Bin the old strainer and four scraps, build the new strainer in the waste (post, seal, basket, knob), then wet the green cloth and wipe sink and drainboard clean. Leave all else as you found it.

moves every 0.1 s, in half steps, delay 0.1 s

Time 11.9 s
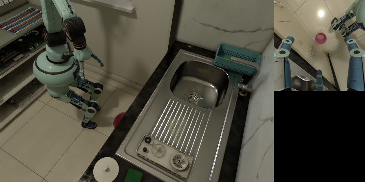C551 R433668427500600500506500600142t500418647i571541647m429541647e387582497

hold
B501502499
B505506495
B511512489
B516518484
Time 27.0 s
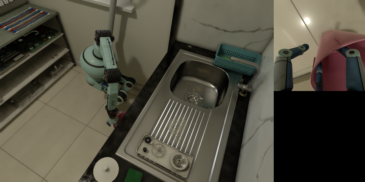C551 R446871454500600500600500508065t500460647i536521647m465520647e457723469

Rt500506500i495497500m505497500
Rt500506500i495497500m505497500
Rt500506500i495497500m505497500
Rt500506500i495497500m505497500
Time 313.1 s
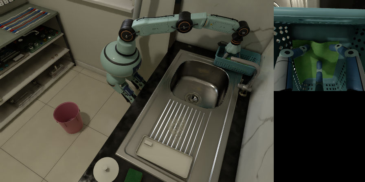C551 R661714498502600499584498554058t500464647i533519646m468518647e574648512

Rt500505500i496498500m505498500
Rt500505500i496497500m504497500
Rt500505500i496497500m504497500
Rt500505500i496498500m505497500
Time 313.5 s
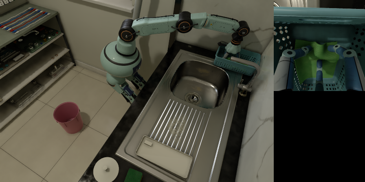C551 R661714498502600499584498554048t500469647i529517646m473516647e574648512

Rt500505500i496498500m505497500
Rt500505500i496498500m505497500
Rt500504500i496498500m505497499
Rt500504500i496498500m505497499
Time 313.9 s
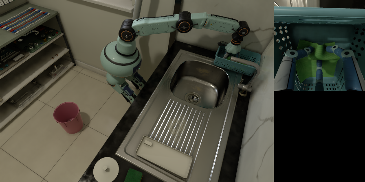C551 R661714498503600499584498554037t500475646i525514646m478513647e574648512

Rt500504500i496498500m505497499
Rt500504500i496498500m504498500
Rt500504500i497498500m504498500
Rt500504500i497498500m504498500
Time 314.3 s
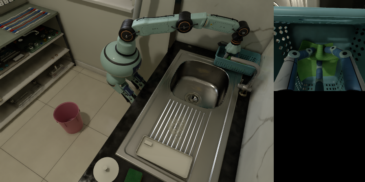C551 R661714498503600500584498554027t500480646i520512646m482510646e574648512

Rt500504500i497498500m504497500
Rt500504500i496498500m504497500
Rt500504500i496498500m504497500
Rt500504501i496498500m505497500
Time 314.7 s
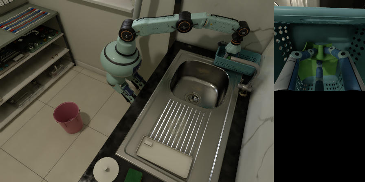C551 R661714498503600500584498554018t500485646i517510646m486508647e574648512

Rt500504501i496497500m505497500
Rt500504500i496497500m505497500
Rt500505500i496497500m506497499
Rt500506500i495497500m506496499
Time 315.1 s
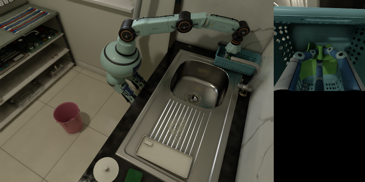C551 R661714498503600499584498554010t500489647i514508647m489506648e574648512

Rt500501499i495497499m502498498
Ri494496499m502498498
Ri493495498
Rt500505498i495497497m506496497
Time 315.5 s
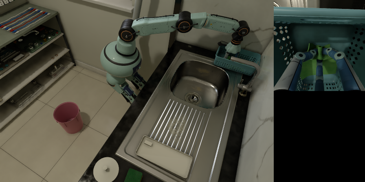C551 R661713498503600500584498554008t500489647i511507648m490506648e574648512

Rt500513494i487492491m515491491
Rt500521488i477486483m525486482
Rt500525484i472483477m530482475
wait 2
Rm529482476
R500502500
R500496500
R500488500
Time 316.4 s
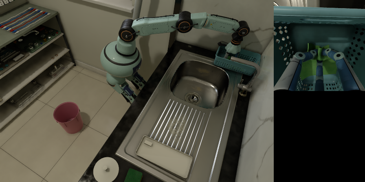C551 R661714498503600500584498554004t500491646i509506646m491506647e574648512

R499480498499500498500
R497476499500500496500
R498474501
R498464501500500496500
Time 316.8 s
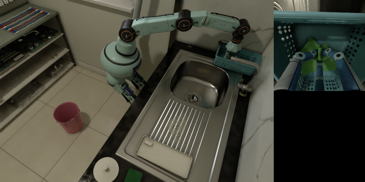C551 R661710498504600499584497554004t500491646i509506646m491506647e572644512

R498452504499500494500
R495442503498500492500
R494438501499500491500
R494436501499500491500
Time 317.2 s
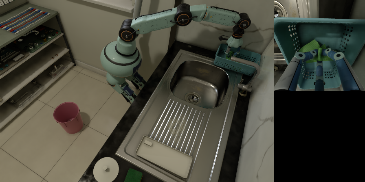C551 R660700499509600498584494554004t500491646i509507646m491506647e569634513

R495436503499500491500
R495444503498500492500
R496460500499500494500
R497476499
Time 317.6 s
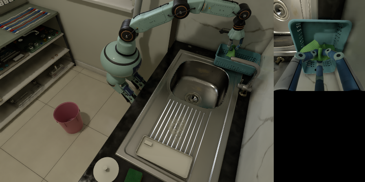C551 R659686499516599497583488554004t500491646i509507646m491506647e564624514

hold
R500498500
hold
hold
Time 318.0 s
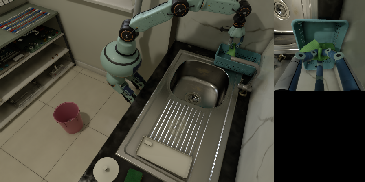C551 R659683499517599497583487554004t500491646i509507646m491506647e562622514

hold
hold
hold
hold
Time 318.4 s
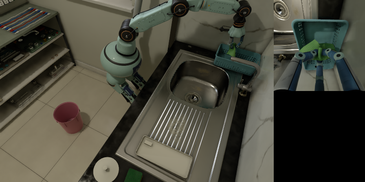C551 R659683499517599497583487554004t500491646i509507646m491506647e562622514

hold
R494478501499506494500
R485454502499512487500
R473430502501516483500
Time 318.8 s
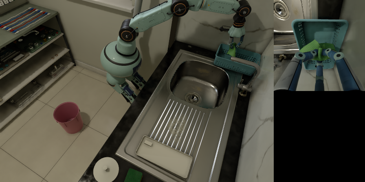C551 R659682499518598497584486552004t500491646i509507646m491506647e561620514

R467416499501520478500
R457424496501524478500
R444438490501526483500
R436462480505528492500
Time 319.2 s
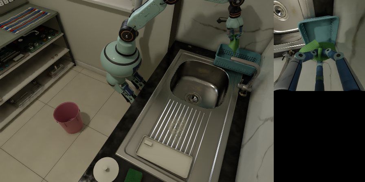C551 R652665499533594493588473539004t500492646i509507646m491507647e545602515

R431482472508532502500
R426500463509534506500
R421508459509534506500
R421510459510532505500
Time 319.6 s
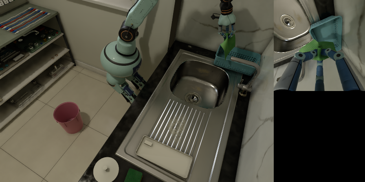C551 R637661493532594490594469516004t500492646i509506646m492507647e531592515

R424514457510532505500
R435526451508534505500
R446538446508534505500
R457550442508534502500
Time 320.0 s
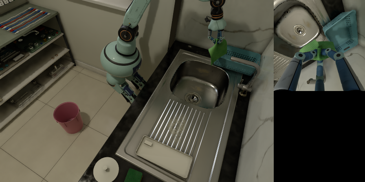C551 R620664483527596489595472490004t500492646i509506646m492507647e521587514

R466562437508534498500
R472566435508532498500
R476566435506532499500
R479566435506532499500
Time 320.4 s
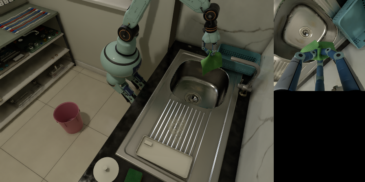C551 R612677469525596489589473464004t500491646i510505646m493507647e522588510

R479568435507532496500
R479568435507532496500
R478568438506532499500
R485572441506532499500
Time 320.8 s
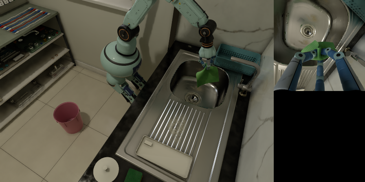C551 R607692455524596489577474442004t500492646i510505646m493507646e527592503

R496574444505530497500
R506568452503522498500
R514564458502516499500
R523560465501512497500
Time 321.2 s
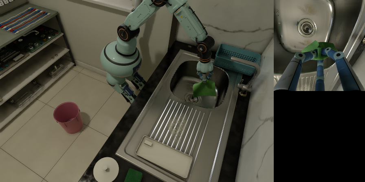C551 R606708442522597488563477426004t500492646i511504646m494508646e534600494

R528564469502512496500
R530564472503512498500
R529566478502512499500
R526562489502510499500
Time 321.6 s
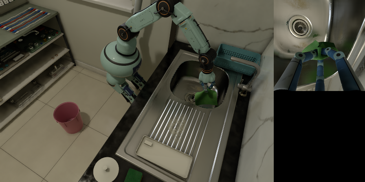C551 R612722435522597489555478420004t500492646i511504646m494508646e542611487

R523556500501506502500
R523552507502502503500
R523548514502500503500
R522546517502500503500
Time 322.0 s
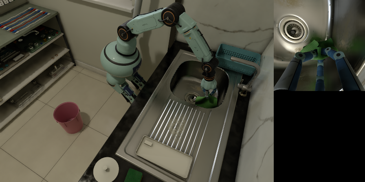C551 R617735434520597489552480417004t500492646i511504646m494508646e549621483

R521544520502500503500
R522544524502500503500
R521542527502500503500
R519540528503500505500
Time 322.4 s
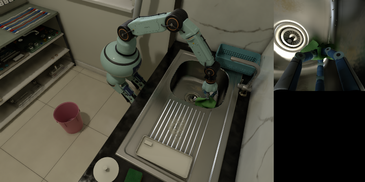C551 R622745439517598491552483416004t500492646i511504646m494508646e555630483

R519534528503500505500
R518530526501500506500
R517528527501500506500
R518524529503502505500
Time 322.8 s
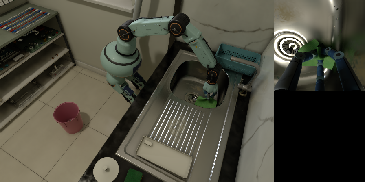C551 R626753445513599493553487416004t500491646i511504646m494508646e560637484

R517522532503500505500
R516522534503500505500
R516520530503500505500
R513518525
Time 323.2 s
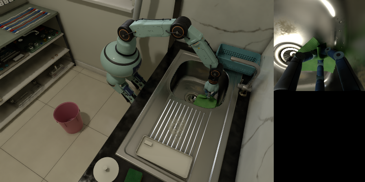C551 R630758452508600495553491416004t500491646i511504646m494508646e563643487

R510512517502500503500
R505506509
hold
hold
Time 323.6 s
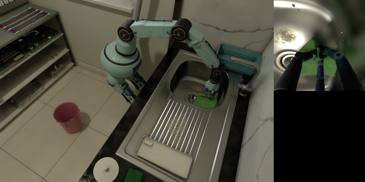C551 R632761456506600497553494416004t500491646i511504646m494508646e565646489

Rt500520487i474487481m523483480
Rt500504495i489496492m507492492
Rt500486499i508507499m487503499
Rt500481501i515511501m480507501
Rt500478502i517513502m479509502
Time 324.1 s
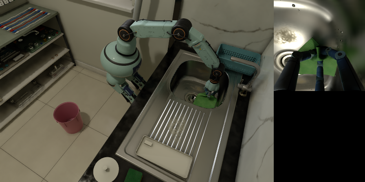C551 R632761456506600497553494416013t500485645i513506644m489508645e565646489

Rt500488501i511508501m487506501
Rt500496500i504503500m496502500
Rt500501500
Ri499499500m501500500
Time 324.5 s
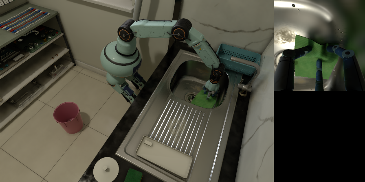C551 R632761456506600497553494416046t500469647i527516646m473515646e565646489

Rt500505499i495497499m506497499
Rt500507498i491494497m509495497
Ri493495498
Ri496498499m503498499
Rt500500501i500500501m500500501
